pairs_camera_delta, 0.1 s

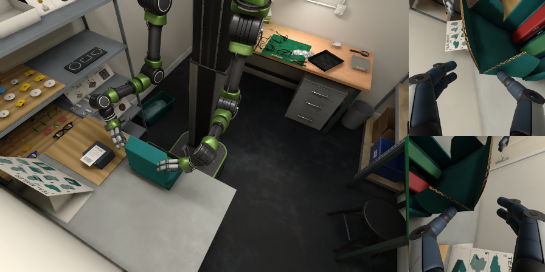R -395 50 1096, 43 90 -12, 3 -14 -99, 73, tips 0 -46 145, 12 44 147, -12 44 146. L -184 152 1037, -94 24 26, 33 32 89, 73, tips 0 46 145, 12 -44 147, -12 -44 146. Base. Camera 1979, 6 -59 -80

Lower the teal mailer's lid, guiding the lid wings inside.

R: position x=+22 y=-14 z=+25 rotation rx=-8.1 ry=-5.8 rz=+0.5 grip=-1 thumb thumb_x=+0 thumb_y=+0 thumb_z=+1 index index_x=+0 index_y=+0 index_z=+0 middle middle_x=+0 middle_y=+0 middle_z=+0 | L: position x=+8 y=-20 z=+28 rotation rx=-8.8 ry=-2.3 rz=+3.5 grip=-1 thumb thumb_x=+0 thumb_y=+0 thumb_z=+1 index index_x=+0 index_y=+0 index_z=+0 middle middle_x=+0 middle_y=+0 middle_z=+0 | base forward=+0 left=+0 turn_left=+0.0
